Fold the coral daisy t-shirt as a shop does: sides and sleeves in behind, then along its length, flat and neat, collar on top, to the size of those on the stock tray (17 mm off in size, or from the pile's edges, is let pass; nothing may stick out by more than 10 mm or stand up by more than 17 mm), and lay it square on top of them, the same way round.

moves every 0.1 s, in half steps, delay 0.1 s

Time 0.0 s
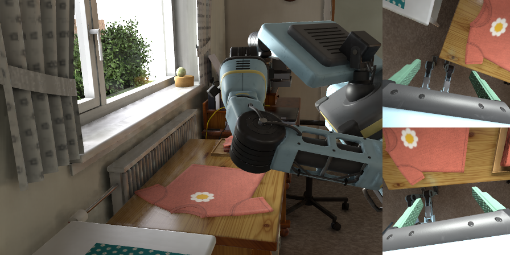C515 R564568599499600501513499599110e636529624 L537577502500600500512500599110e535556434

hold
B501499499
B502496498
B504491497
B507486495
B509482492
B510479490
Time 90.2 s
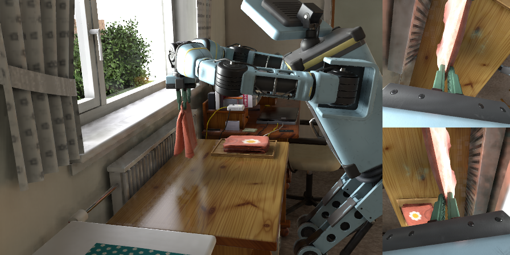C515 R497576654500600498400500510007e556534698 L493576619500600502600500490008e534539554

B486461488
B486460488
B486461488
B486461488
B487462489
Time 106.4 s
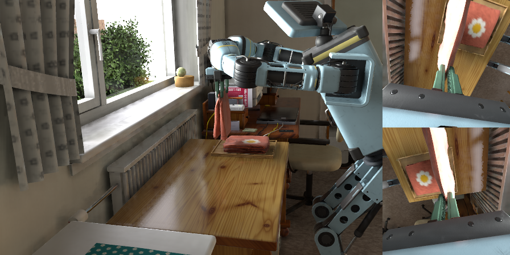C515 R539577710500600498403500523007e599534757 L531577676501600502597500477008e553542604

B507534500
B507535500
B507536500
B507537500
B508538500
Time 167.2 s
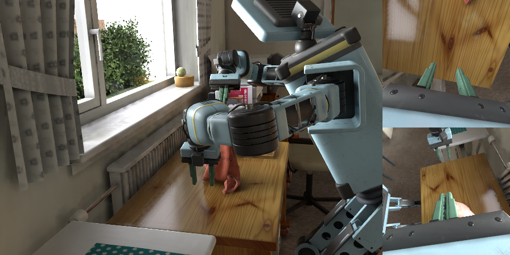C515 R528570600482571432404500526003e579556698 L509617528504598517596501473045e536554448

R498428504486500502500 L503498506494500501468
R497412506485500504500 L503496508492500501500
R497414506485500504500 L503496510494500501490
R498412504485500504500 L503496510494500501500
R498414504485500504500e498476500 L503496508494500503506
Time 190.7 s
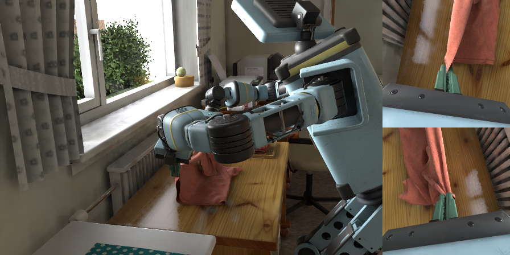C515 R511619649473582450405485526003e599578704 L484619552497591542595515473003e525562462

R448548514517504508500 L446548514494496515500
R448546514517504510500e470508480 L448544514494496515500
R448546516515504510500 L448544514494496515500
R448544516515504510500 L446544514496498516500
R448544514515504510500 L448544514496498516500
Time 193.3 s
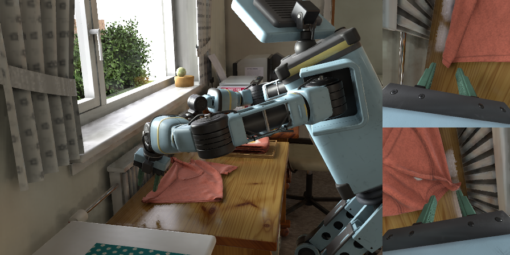C515 R489629658467593486408471526045e579579692 L462630557477595523592529474045e516565481

R545464481506500487500 L567464498489498489500
R546466483506502485500 L567466498489500489500e499472492
R545466481506502485500 L566466500489500489500
R545466481506502485500 L566464500491498489500
R545466481506502487500 L568464500491498489500
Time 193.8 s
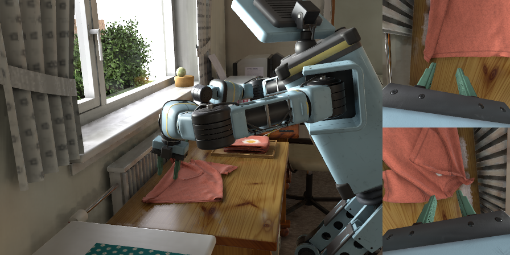C515 R501620652480598492405482526045e579573695 L480620557485598514595518473045e516559478

R545466481506500487500 L569464498489500489500
R544466483506500485500 L566464500489500489500
R544466483506502485500 L566466500491500489500
R545466481506502485500 L566466500491500489500e495476509
R545464481506500485500 L567464498489498489500
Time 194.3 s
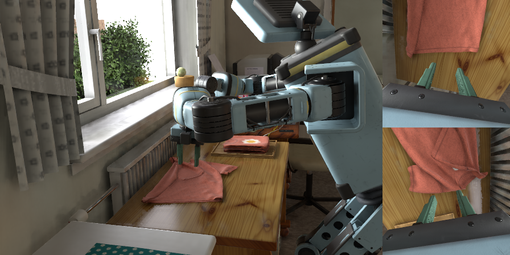C515 R513610647492600497404493526045e577569695 L499610556494600506596507473045e516554478

R540468483506500487500 L563466499489498491500
R525480491505502493500 L538478501
R508494497 L514494500
R500500500500500498500 L500500500500500498500
hold
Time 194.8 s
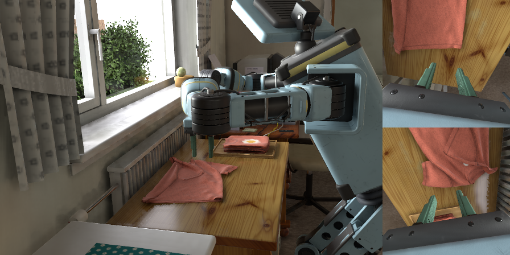C515 R520605644500600501404500527045e575567694 L509605556499600500596501473045e515550480

R498504500500498500465 L500504502500500498464
R491522507498490500500e504500500 L497522508500496500500
R482542516498482500483 L492542513500490500475
R477550521500480500500 L490552515500488500500
R478554519500480500512 L490552515500488498509
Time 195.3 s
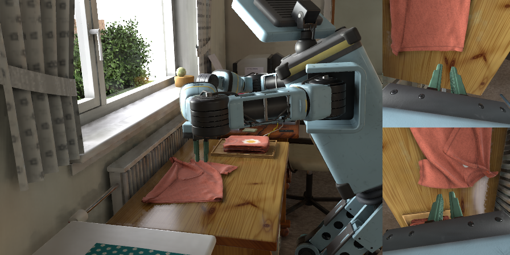C515 R517611646500600500402500518018e576567694 L508610558500600500598500478018e514552481

R478550519500478500500 L490550515500488500500
R478550519500478500509 L490552515500486500509
R478550519500478502500 L492550515500486500500
R478550519498478502509 L490550515500488500509
R477550521500480500500 L490550515500488500500
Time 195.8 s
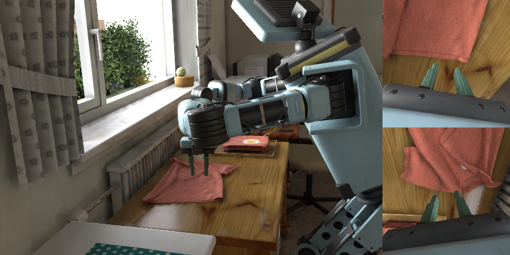C515 R512625652501600500400501498042e576572693 L505624562501600500599499490043e513560486

R478546519500480500500 L492548515500488500500e498520518
R487530510 L495530509
R496510503500496502500
hold
hold
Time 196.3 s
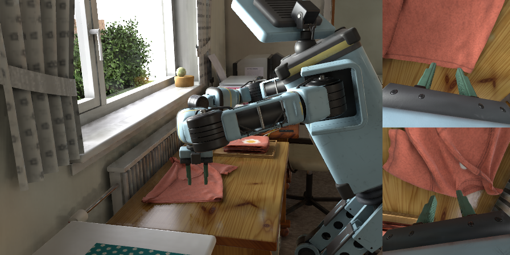C515 R508632655501600499401500486044e575575691 L504632565501600500600499496045e513564490

R498520498500502500478 L500522498502500500477
R498542498 L500544500
R498554498502502500504 L500554498500498500500
R496548498502504502500 L500546500500498502515
R498534498 L500534500
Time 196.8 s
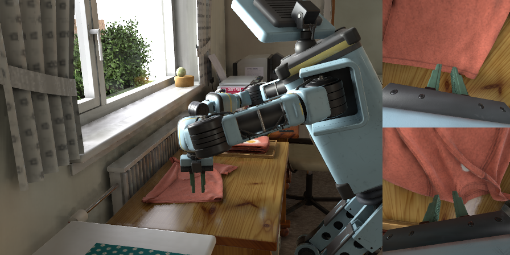C515 R508641655500600500401500488035e575578690 L504641564501600500600499497023e514568490

R500520498 L500522500
R500514500 L500514500
R500514500 L500512500
L500508500
hold
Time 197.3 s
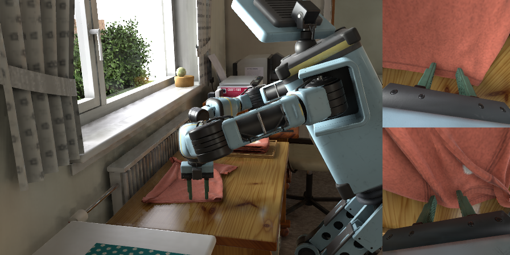C515 R507646655500600500401500489045e576581689 L504646564500600500600500497045e514571491

hold
hold
R500502500 L500502500
R500504500 L500504500
R500506500 L500506502
L500508500
L500508500
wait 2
R500506500500500500495 L500508500500500500495
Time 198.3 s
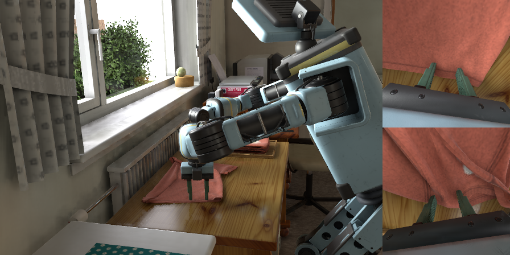C515 R507646655499600500401500489045e576582688 L504646564500600500600500497045e514572491

hold
L500506500
hold
R500506500500500498497 L500506500500500500497
hold
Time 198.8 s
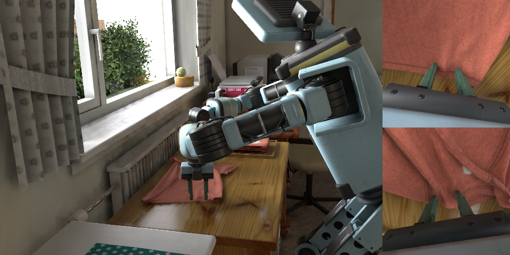C515 R507646655499600500401499489038e576582688 L504646564500600500600500497038e514572491

hold
hold
R500506500500500500496 L500508500500500500495
hold
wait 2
R502506500500498500496 L500506500500500498497
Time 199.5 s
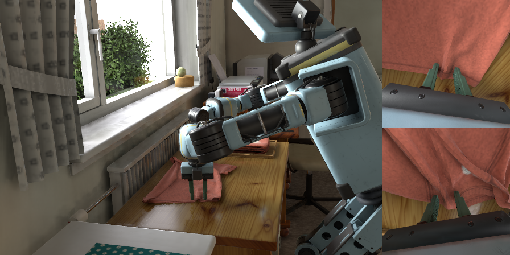C515 R507646654500600501401500489034e575582688 L504646564500600500600500497034e514572491

hold
R500506502
hold
R500506500500500498497 L500508498500500500496
hold
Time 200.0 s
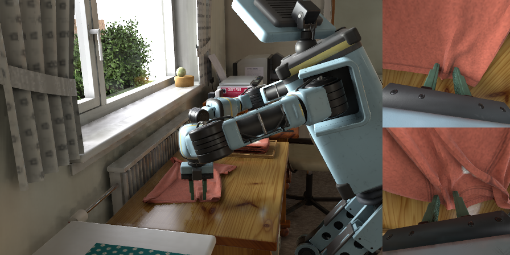C515 R507646654499600500401500488028e576582688 L504646564500600501600500497027e514572491

hold
hold
R502508502500500500496 L500506500500500500496
hold
R502506500
L500508498
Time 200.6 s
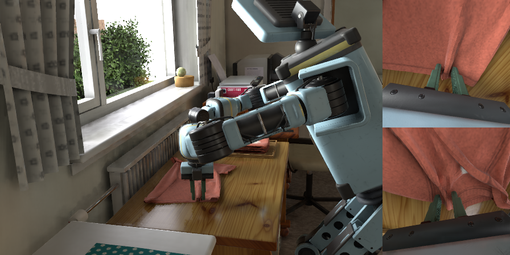C515 R507646654499600500401500488024e576582688 L504646564500600501600500497024e514572491

R500506500500500500496 L500508498498500500496
hold
R500508502
hold
R502506500500502498496 L500506500500500500496
hold
